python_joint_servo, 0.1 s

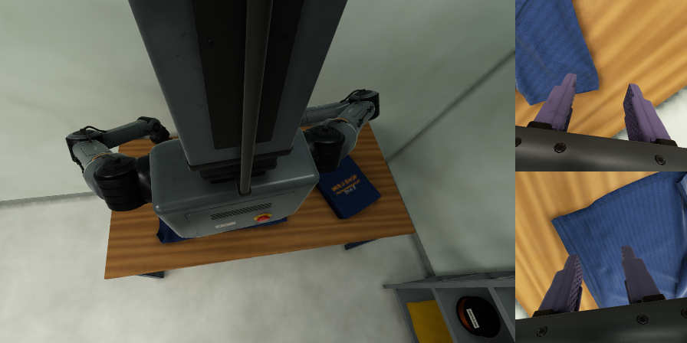R joints 65 56 -108 125 -64 -33 73, 272 -251 238, 0 -1 -100, -99 17 -1, 45. L joints 56 36 -98 74 -48 -21 60, 482 249 122, 12 -1 -99, 87 48 10, 55. Torso joints 690. Base. Camera -240 43 1271, 41 -17 -89, -24 -97 8
right.servo_j([1.142, 0.983, -1.889, 2.174, -1.120, -0.576, 1.269])
right.gripper.move(0.045)
left.servo_j([0.983, 0.634, -1.710, 1.286, -0.837, -0.365, 1.046])
left.gripper.move(0.055)
torso.move(0.690)
base.move(0.000, 0.000, 0.000)

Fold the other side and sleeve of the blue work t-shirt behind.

right.servo_j([1.140, 1.070, -1.907, 2.210, -1.071, -0.577, 1.088])
left.servo_j([0.976, 0.594, -1.707, 1.243, -0.826, -0.373, 1.048])
